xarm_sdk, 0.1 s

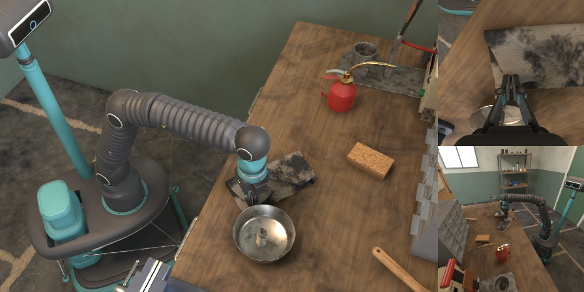R 386 -436 841, 0 0 -100, 100 6 0, 4. Camera 135 -962 1804, 19 59 -78, 93 -37 -5
arm.set_servo_cartesian([386.1, -435.8, 841.2, -179.9, -0.1, 93.6])
arm.set_gripper_position(35)

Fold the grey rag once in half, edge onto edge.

arm.set_servo_cartesian([385.6, -435.8, 845.7, -179.9, -0.1, 93.1])
arm.set_gripper_position(29)
